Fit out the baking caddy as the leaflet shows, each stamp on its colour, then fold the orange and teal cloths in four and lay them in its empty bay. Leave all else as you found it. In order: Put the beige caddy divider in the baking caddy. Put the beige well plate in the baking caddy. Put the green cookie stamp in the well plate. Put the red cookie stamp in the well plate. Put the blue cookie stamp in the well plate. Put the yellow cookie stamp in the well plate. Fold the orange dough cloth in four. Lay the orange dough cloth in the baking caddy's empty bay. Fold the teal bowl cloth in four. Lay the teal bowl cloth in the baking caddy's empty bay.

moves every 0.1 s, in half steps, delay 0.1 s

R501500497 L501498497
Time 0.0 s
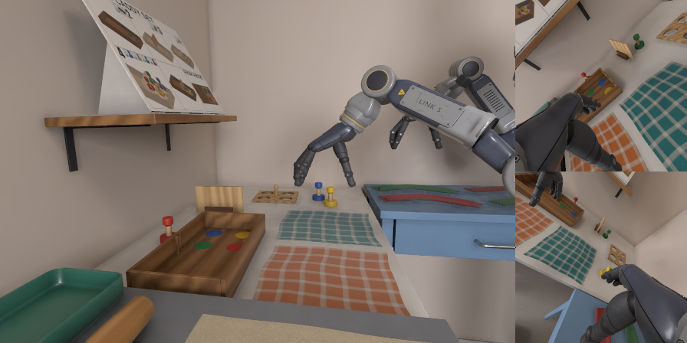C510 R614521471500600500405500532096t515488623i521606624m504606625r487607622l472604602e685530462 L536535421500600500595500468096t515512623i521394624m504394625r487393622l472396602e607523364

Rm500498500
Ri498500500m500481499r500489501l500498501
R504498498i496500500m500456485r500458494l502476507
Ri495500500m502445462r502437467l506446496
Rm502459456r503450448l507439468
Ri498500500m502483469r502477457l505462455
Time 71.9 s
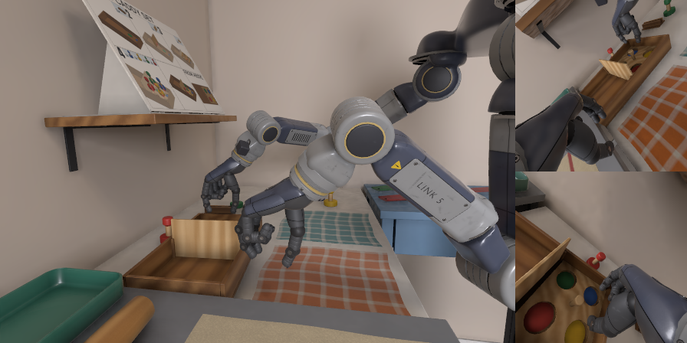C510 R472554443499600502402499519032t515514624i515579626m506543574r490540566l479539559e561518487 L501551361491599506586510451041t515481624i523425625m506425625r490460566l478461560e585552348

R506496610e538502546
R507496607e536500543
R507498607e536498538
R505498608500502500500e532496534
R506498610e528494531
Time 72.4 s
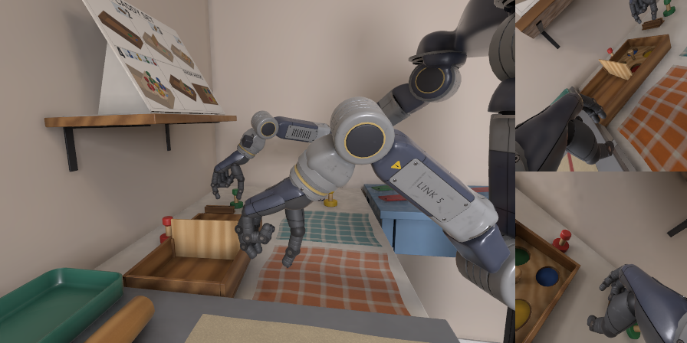C510 R473554473499600501402499520032t515514624i515579626m506543574r490540566l479539559e572518498 L501551361491599506586510451041t515481624i523425625m506425625r490460566l478461560e585552348

R508498609e526492527
R507498607499500498500e520488524
R506498606e514486520
R506498601498502501500e510486517
R504498578e506486513
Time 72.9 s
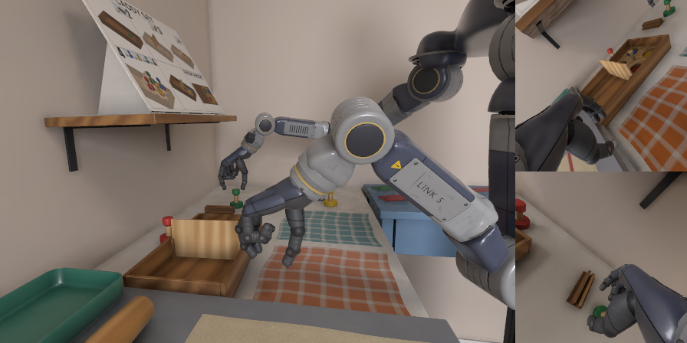C510 R475554504500600500402500520032t515514624i515579626m506543574r490540566l479539559e578515505 L501551361491599506586510450041t515481624i523425625m506425625r490460566l478461560e585552348

R505498551
R502498523
hold
R502498499
hold
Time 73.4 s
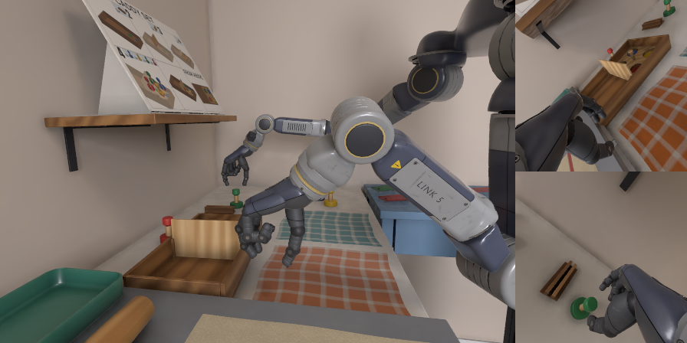C510 R475554514500600500402500521032t515514624i515579626m506543574r490540566l479539559e578513506 L501551361491599506586510450041t515481624i523425625m506425625r490460566l478461560e585552348

R502500499t500504500i500496500
R501508497t500505500i500495500
R503516496t500505500i500495500
R503526496t500504500i500494500
R502532499t500504500i500494500
R501524497i500494500
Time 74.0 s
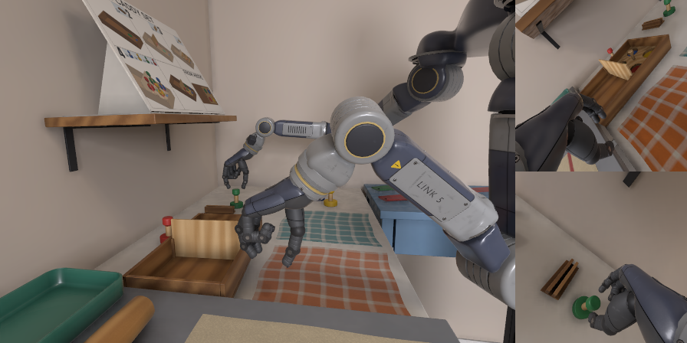C510 R475558514500600500402500521022t515520624i515572626m506543574r490540566l479539559e579516505 L501551361491599506586510450041t515481624i523425625m506425625r490460566l478461560e585552348

R501512497t500504500i500494500
Rt500504500i500494500
R502498499t500504500i500494500
Rt500504500i500494500
Rt500501500i500497499
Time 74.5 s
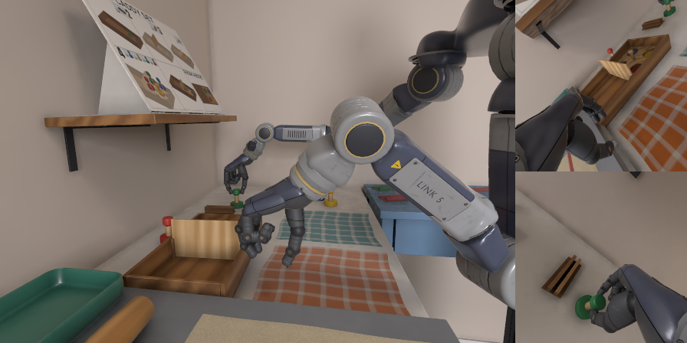C510 R475561514500600500402500521014t515525624i515564626m506543574r490540566l479539559e579516504 L501551361491599506586510450041t515481624i523425625m506425625r490460566l478461560e585552348

Rt500505499i500493498m500500499r500500499l500500499
Rt501510497i502489496m500500497r500500497l500500497
R501492497t501512497i502489496l501500497
R500484491t501513497i502488496m500500497r500500497
R498472472m500500497r500500497l501501498
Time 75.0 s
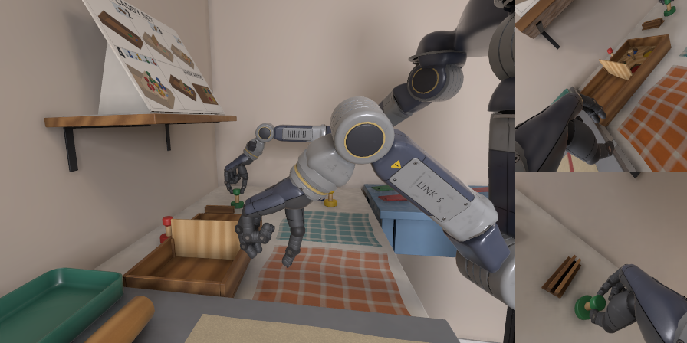C510 R475560513500600500402500521013t515525624i516562625m506543572r490540563l479539557e579516504 L501551361491599506586510450041t515481624i523425625m506425625r490460566l478461560e585552348

R494462450m500500497l500500498
R489454426m500500497r500500497l500500498e478486495
R486454407m500500497l500500498e472484492
R485458400m500500497r500501497l500501498e464486484
R485464400e461486479
